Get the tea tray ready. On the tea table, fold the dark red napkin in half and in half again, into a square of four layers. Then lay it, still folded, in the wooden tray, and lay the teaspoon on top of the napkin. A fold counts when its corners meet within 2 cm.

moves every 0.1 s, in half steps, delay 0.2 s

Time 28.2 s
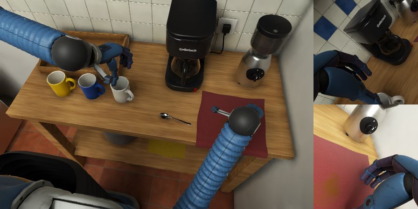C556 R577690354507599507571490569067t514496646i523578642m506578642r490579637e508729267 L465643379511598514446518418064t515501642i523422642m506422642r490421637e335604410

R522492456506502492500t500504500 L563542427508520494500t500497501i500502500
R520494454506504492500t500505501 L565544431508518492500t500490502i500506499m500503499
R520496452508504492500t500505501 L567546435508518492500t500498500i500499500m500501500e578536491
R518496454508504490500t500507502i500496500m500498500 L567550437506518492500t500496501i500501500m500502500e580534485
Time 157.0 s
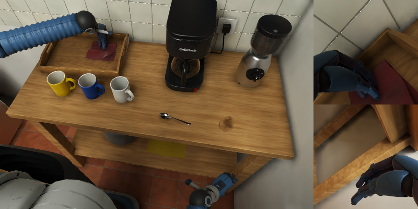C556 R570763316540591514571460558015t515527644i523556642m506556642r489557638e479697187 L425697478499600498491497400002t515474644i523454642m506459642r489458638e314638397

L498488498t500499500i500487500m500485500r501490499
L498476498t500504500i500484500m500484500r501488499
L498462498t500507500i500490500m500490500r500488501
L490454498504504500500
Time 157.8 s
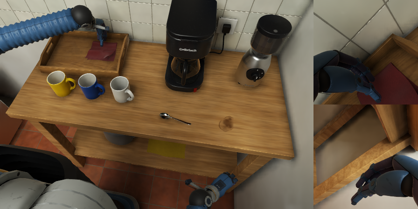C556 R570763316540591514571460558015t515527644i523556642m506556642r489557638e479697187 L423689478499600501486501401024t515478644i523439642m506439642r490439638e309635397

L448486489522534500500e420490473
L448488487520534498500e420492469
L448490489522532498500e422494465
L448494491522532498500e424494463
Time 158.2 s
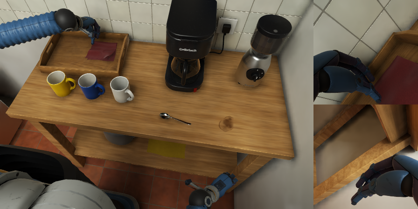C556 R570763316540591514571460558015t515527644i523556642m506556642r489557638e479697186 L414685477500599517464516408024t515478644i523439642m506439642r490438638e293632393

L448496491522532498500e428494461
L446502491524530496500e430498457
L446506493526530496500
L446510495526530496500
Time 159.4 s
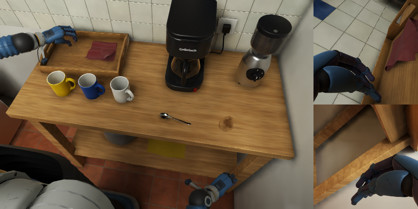C556 R570762316540591514571460558015t515527644i523556642m506556642r489557638e479697187 L384689477529579555425554462024t515478644i523439642m506439642r490438638e256634368

hold
L500496498
hold
L502494498502500500500
L504494498
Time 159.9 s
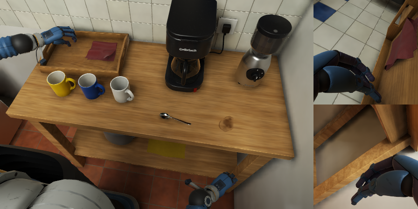C556 R570762316540591514571460558015t515527644i523556642m506556642r489557638e479697187 L383690477530578555424555464024t515478644i523439642m506439642r490438638e255633368

hold
hold
L502494500498504500500
L504492504496510498500
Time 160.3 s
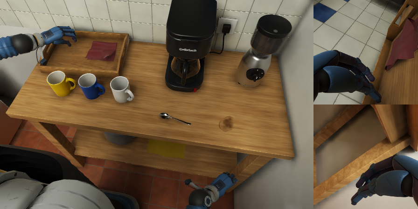C556 R570762316540591514571460558015t515527644i523556642m506556642r489557638e479697187 L384689477530578555424555465024t515478644i523439642m506439642r490438638e255634368

L504490508494516496500
L504490510492520496500
L504488514490524494500
L504488514490526494500
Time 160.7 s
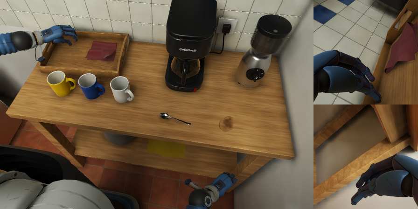C556 R570762316540591514571460558015t515527644i523556642m506556642r489557638e479697187 L385689478536579550423555469024t515478644i523439642m506439642r490438638e256627372

L504490514488528496500
L504492516488528496500
L504494518488526496500
L506500516488526496500
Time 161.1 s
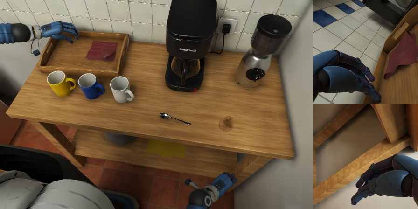C556 R570762316540591514571460558015t515527644i523556642m506556642r489557638e479697187 L386687481548580537420557480024t515478644i523439642m506439642r490438638e262608382

L508502516488528496500
L508504516488528496500
L508508518488526498500
L510514518490526498500
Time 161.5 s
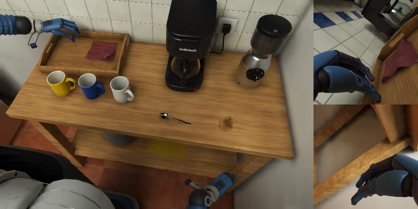C556 R570762316540591514571460558015t515527644i523556642m506556642r489557638e479697187 L388688484556580520419558491024t515478644i523439642m506439642r490438638e272599390

L510516516490526498500
L508518516490524498500
L508512512492518498500
L506508506494512500500
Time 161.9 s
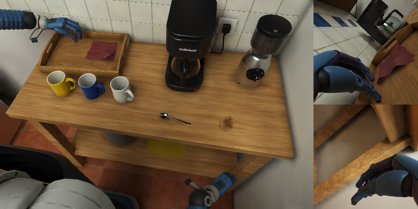C556 R570762316540591514571460558015t515527644i523556642m506556642r489557638e479697187 L389692487560580502420560502024t515478644i523439642m506439642r490438638e286601398

hold
hold
hold
hold
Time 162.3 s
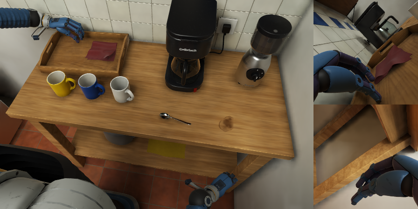C556 R570763316540591514571460558015t515527644i523556642m506556642r489557638e479696187 L390694488560580495420560506024t515478644i523439642m506439642r490438638e295605401

hold
L500492496502494500500t500503500i500497500m500497500r500498500
L498486490506486500500t500507500i500494500m500494500r500494500
L494474484508476502500t500510499i500491500m500491500r500491500
L496468478510468502500
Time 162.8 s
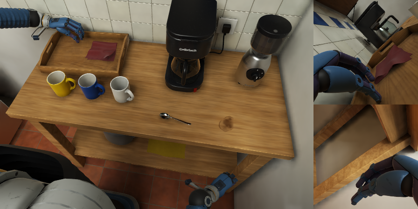C556 R570763316540591514571460558015t515527644i523556642m506556642r489557638e479696187 L390693488560580496420560505025t515478644i523438642m506438642r490437638e294604400

L498466476510464504500t500504500
L500470476508462504500t500503500
L506472478506462504500
L510478478502460506500
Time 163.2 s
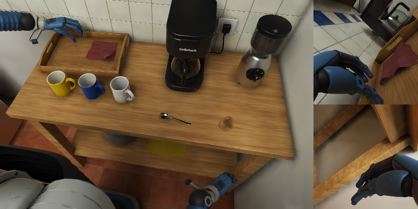C556 R570762316540591514571460558015t515527644i523556642m506556642r489557638e479696186 L390688485557581514419558491042t515486644i523429642m506429642r490428638e279599394

L516478480500460506500
L518482482500462506500
L522488486498462508500
L526490490494462508500
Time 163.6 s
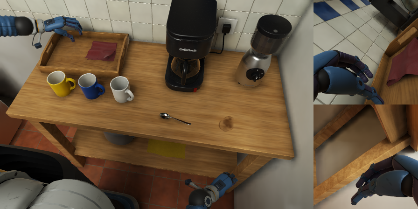C556 R570762316540591514571460558015t515527644i523556642m506556642r489557638e479697187 L391684482547583530423555470044t515488644i523429642m506429642r490428638e267601387

L530492492492462506500
L532496496492462504500
L536498500492462502500
L538500502490462502500
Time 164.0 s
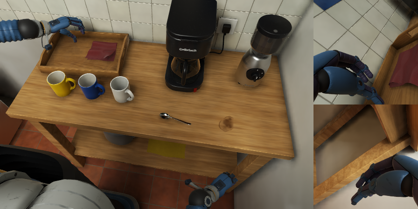C556 R570762316540591514571460558015t515527644i523556642m506556642r489557638e479697187 L395683481533586538431550447044t515488644i523429642m506429642r490428638e264614383

L540502504488462502500
L542504506488462502500
L544506506488462502500
L544504508488462502500
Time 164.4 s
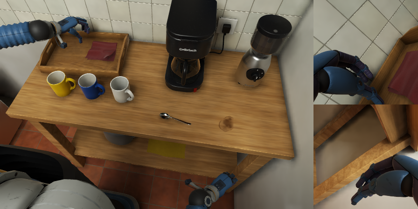C556 R570762316540591514571460558015t515527644i523556642m506556642r489557638e479697187 L401684481522590538448543427044t515488644i523429642m506429642r490428638e272627384

L544506508488462504500e576518533
L542508510488464502500e578514533
L542516510488464502500
L538528508488468502500
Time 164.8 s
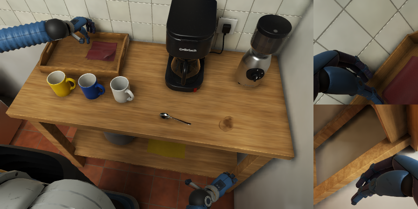C556 R570763316540591514571460558015t515527644i523556642m506556642r489557638e479697187 L409686483511594533469535411044t515488644i523429642m506429642r490428638e286633389

L526532504492478502500
L512530502496488502500
L502522500
L500512498
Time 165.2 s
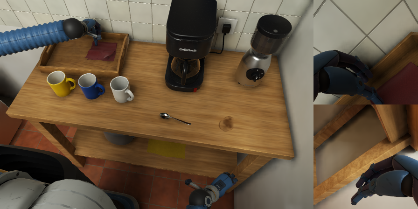C556 R570763316540591514571460558015t515527644i523556642m506556642r489557638e479697187 L416691484503596526489527404044t515488644i523429642m506429642r490428638e300637393

L498504498
hold
hold
hold
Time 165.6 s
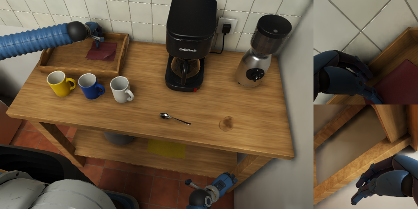C556 R570763316540591514571460558015t515527644i523556642m506556642r489557638e479697187 L417695484502597526491526404044t515488644i523429642m506429642r490428638e302639393

hold
hold
L496500500
hold
L496498498
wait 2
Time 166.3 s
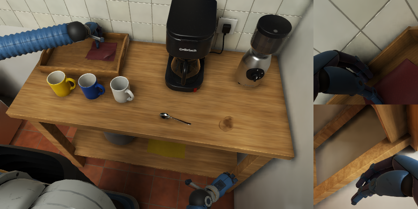C556 R570763316540591514571460558015t515527644i523556642m506556642r489557638e479697187 L417695484502597526491526404045t515489644i523429642m506429642r490428638e302639393

hold
hold
L498500498
hold
Lt499500499
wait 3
Lt499503499
L498500498498498500500
L496502496494498500500t499504499
L496502492486496500500
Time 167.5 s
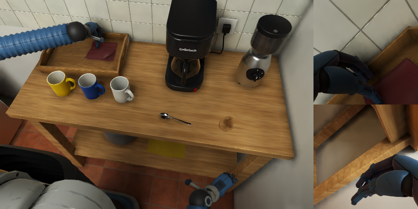C556 R570763316540591514571460558015t515527644i523556642m506556642r489557638e479697187 L417695484502597526491526404042t515486644i523429642m506429642r490428638e302639393

L494504488480496500500t499505499
L496504490474496502500
L496502494470496502500t500506499
L498502496470496502500t500506499
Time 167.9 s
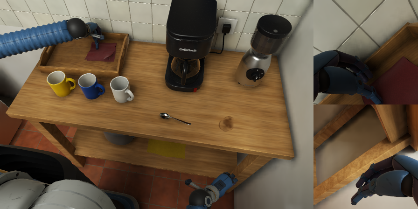C556 R570763316540591514571460558015t515527644i523556642m506556642r489557638e479697187 L416696482501599515494515401042t514486644i523429642m506429642r490428638e303638394

L496502498474498500500
L496498500482498500500
L498498500490498500500
L500498498494500500500t500501499
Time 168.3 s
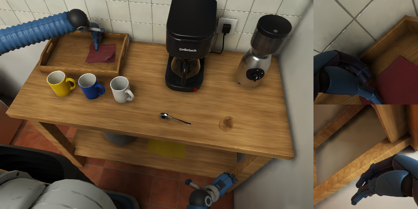C556 R570763316540591514571460558015t515527644i523556642m506556642r489557638e479697187 L415697481500600495496495400046t514490644i523429642m506429642r490428638e307637396

Lt500499500
L498498498500500500500
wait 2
Lt500499500
Lt501499500
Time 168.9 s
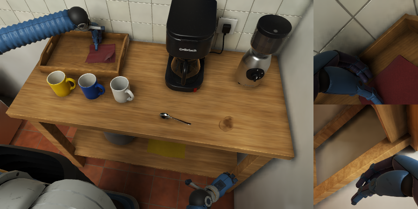C556 R570763316540591514571460558015t515527644i523556642m506556642r489557638e479697187 L416698481500600491496491400045t514489644i523429642m506429642r490428638e309636396

L498500498502500498500
L496502498504498494500
L496502496506498492500i500499501
L496504496506498492500
hold
Lt501500500
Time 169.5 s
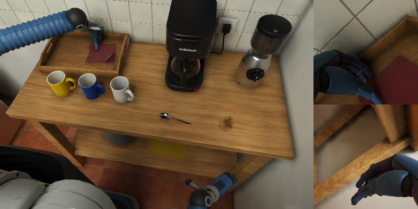C556 R570763316540591514571460558015t515527644i523556642m506556642r489557638e479697187 L415698480503600493497493400044t515488644i523429642m506429642r490428638e307638395

L498502500
Li500501499
L498502498
hold
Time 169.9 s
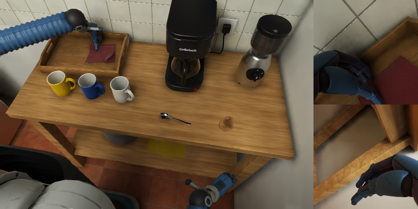C556 R570763316540591514571460558015t515527644i523556642m506556642r489557638e479697187 L415698480505600494497495400044t514488644i523429643m506429642r490428638e306638395

hold
Lt502500500
L498504498498500498500
hold
L498502500496498500500
hold
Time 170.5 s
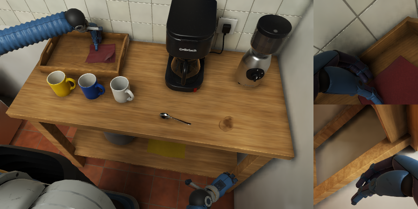C556 R570763316540591514571460558015t515527644i523556642m506556642r489557638e479697187 L415698480506600493497493400044t515488644i523430642m506429642r490428638e306638395

Lm500500501
L498504498
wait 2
Lt500498500i500501500m500501501r500502500
L498502498498500498500t500494501i500504501m500505501r500506500
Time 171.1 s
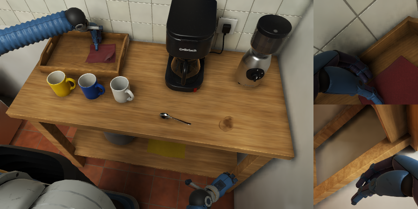C556 R570763316540591514571460558015t515527644i523556642m506556642r489557638e479697187 L415698481506600492498492400044t515489644i523430642m506430641r490428638e306638395

Lt500491501i500508501m500508501r500509500
L498504498498500500500t500488500i500510500m500510500r500505500
L498504498496500500500t500495500i500502499m500500499r500504500
Lt500487501i499505498m500502499r500505500
L498502498498500500500t501482500i499508497m500505498r500506500
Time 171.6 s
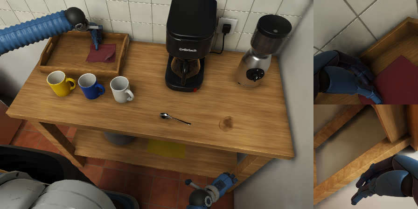C556 R570763316540591514571460558015t515527644i523556642m506556642r489557638e479697187 L416698481506599491497491400031t515484644i523437643m506437642r490436638e307638395

L498502498498500500500t501482500i499509498m500506499
L496504500498502500500t501485500r500503500
L496504498498502500500t501486500i499507499m500506499r500504500
L498502498498500500500t500491500i500506500r500505500
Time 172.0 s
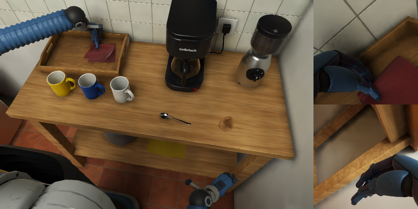C556 R570763316540591514571460558015t515527644i523556642m506556642r489557638e479697187 L416698480506599489497489401017t515473645i522443640m506439641r490442638e307638395

Lt500495500i500504500m500505500
Lt500498500r500504499
Lt500499499i500502499
Lt500499500i500501500
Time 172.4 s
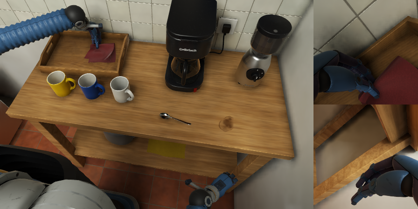C556 R570763316540591514571460558015t515527644i523556642m506556642r489557638e479697187 L416698481506599487497487401011t515470645i523445642m506442641r490446638e308638395

Lt500499500m500501500r500502500
hold
Lt500499500m500501501
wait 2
L498502494502500502500t500501500i500498500m500499500r500498500
L498502492504500504500t500505500i500494500m500495500r500492500
L498502490506500504500t500508500i500491501m500492501r500489500
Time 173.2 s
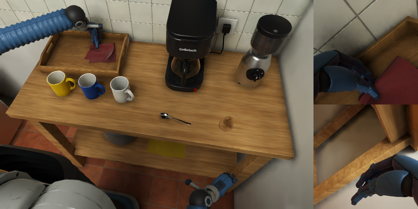C556 R570763316540591514571460558015t515527644i523556642m506556642r489557638e479697187 L416698481506599487497487401012t514472644i523446641m506445642r490450637e307638395

L498502490506500502500t500509500m500493501r500489500
L498502490t500508500r500493500
L498502492502500500500t500506500i500498500m500497500
L498502494
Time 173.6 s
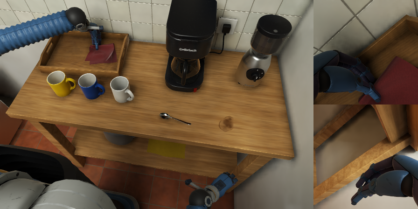C556 R570763316540591514571460558015t515527644i523556642m506556642r489557638e479697187 L416698479504599491497491400025t514478644i523438642m506438642r490439637e307638395

Lt501503500m499498500
Li501499500
Lt501501500
hold
Lm500500501
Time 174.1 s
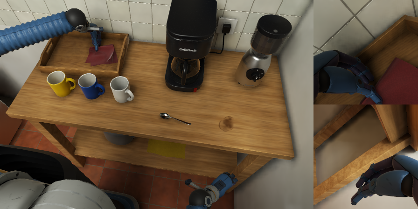C556 R570763316540591514571460558015t515527644i523556642m506556642r489557638e479697187 L416698479504600491497492400033t515483644i523436642m505435642r490435637e306638395

Lt500499500
L498496498m501500501
L498494498i500501500
L496490498
L496478498t500499500m500501500
L498464498
L500452490502498500500t500499500
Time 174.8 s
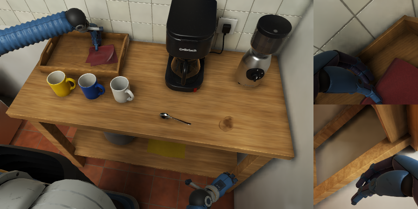C556 R570763316540591514571460558015t515527644i523556642m506556642r489557638e479697187 L416697478504600491497491400032t515482644i524436642m506435643r490435637e306638395

L500446478502494502500
L502446458504490502500
L505450438506486504500e488486502
L507456426506484504500
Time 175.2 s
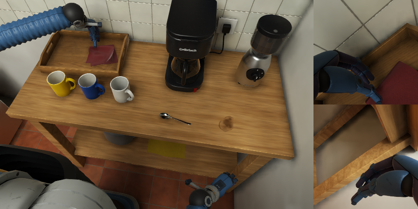C556 R570763316540591514571460558015t515527644i523556642m506556642r489557638e479697187 L416689477504600492499492400030t515481644i524436642m506436643r490435637e305636396

L507456424506482504500
L505460428504482504500
L505462434504484506500
L505470448502488504500e508492506
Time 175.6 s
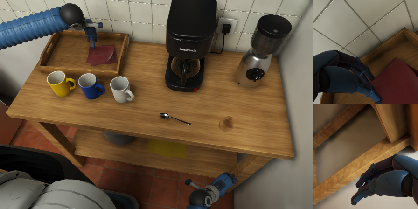C556 R570763316540591514571460558015t515527644i523556642m506556642r489557638e479697187 L417680463502600498510497401030t515481644i524436642m506436643r490435637e302634395

L502478464502492502500
L500486482500496502500
hold
L498496498
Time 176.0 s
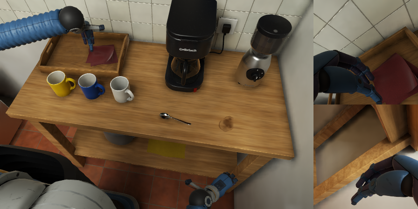C556 R570763316540591514571460558015t515527644i523556642m506556642r489557638e479697187 L418674452500600501520501402030t515481644i524436642m506436643r490435637e302633396

hold
hold
L496504500500500498500t500502500i499497500m500498499r500498500
L494512502502500496500t500506500i499494501m500494500r500494500
L488524506502502494500t500509500i500491500m500491500r500491500
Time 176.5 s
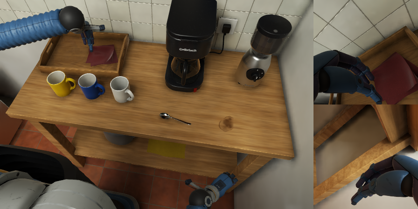C556 R570763316540591514571460558015t515527644i523556642m506556642r489557638e479697187 L418673452500600500520500402030t515481644i524436642m506436643r490435637e303633396

L486532508502504492500t500511499i500490500m500490500r500490500
L484538508502504492500t500511499i500490500m500489500r500490500
L484538508502504492500t500510498i500490500m500490500r500490500
L484536510502504492500r500494500
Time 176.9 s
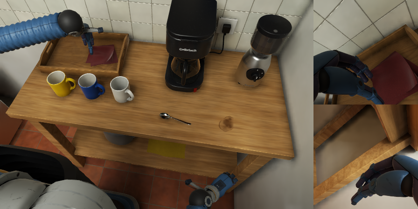C556 R570763316540591514571460558015t515527644i523556642m506556642r489557638e479697187 L416678453503600501519500402048t515490644i523427642m506427642r490426638e300636394

L484538510502504490500r500497500e476514484
L488536508502504492500
L490532506500502494500
L494528502
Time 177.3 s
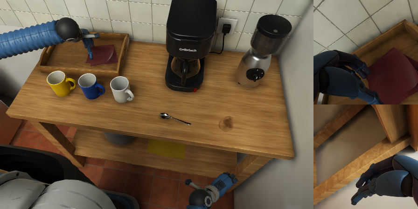C556 R570763316540591514571460558015t515527644i523556642m506556642r489557638e479697187 L414687456509600502516501401066t515499643i523417642m506417642r489417637e295640390

L496522502
L498518500
L498516498
L498512498
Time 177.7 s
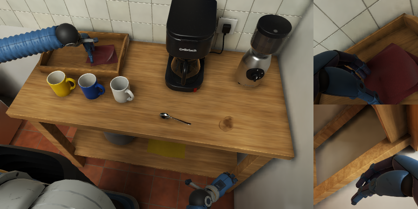C556 R570763316540591514571460558015t515527644i523556642m506556642r489557638e479697187 L413693457512599502515500401067t515499643i523417642m506417642r489417637e294643389

L498506498
hold
hold
hold
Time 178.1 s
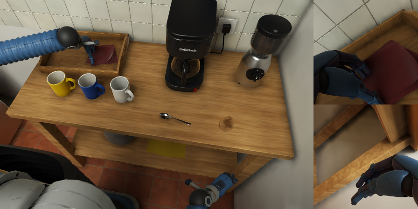C556 R570763316540591514571460558015t515527644i523556642m506556642r489557638e479697187 L413697457512599502515500401067t515499643i523417642m506417642r489417637e294644388

hold
hold
L500496498
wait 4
L498500500502502498500
L498504500
L498506498502500500500
L498506498502500500500
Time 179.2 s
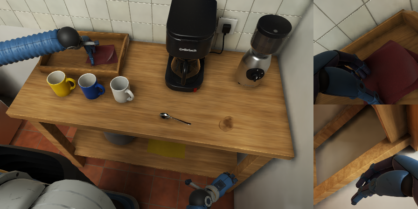C556 R570763316540591514571460558015t515527644i523556642m506556642r489557638e479697187 L413697457512599502514500401067t515499643i523417642m506417642r489417637e293644388

hold
hold
L498502498t500502500
Lm499499501
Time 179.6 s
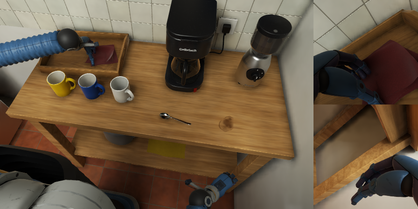C556 R570763316540591514571460558015t515527644i523556642m506556642r489557638e479697187 L413698457512599504514502401067t515499643i523417642m506418642r489417637e293645387

hold
Lm499498501
L498502498
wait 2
L498502496t500498500i500504500m500503501r500504500
L498502494500500500500t500496500i500505500m500504500r500505500
L498502492i500505500m500505500r500505500
L500502490t500499500i500501500m500500501
L500502490t500494501i500504499m500502500r500505500
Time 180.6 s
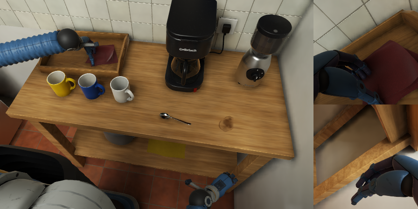C556 R570763316540591514571460558015t515527644i523556642m506556642r489557638e479697187 L413698457512599504514502401065t515499643i523420642m506419642r489420638e293645387

Lt500488502i499507499m500504500r500505500
Lt500483502i499509498m500506499
L498502496i500507499m500506499r500504500
Lt500491501m500505500r500505500
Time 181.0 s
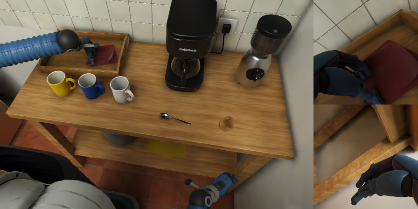C556 R570763316540591514571460558015t515527644i523556642m506556642r489557638e479697187 L413697455512599504514502401056t515494644i523426641m506422642r490425638e293645387

L498502498t500496501i500503501m500505501r500507500
Lt500498500i500502501r500506500
Lt500499500
Lm500502500r500503500
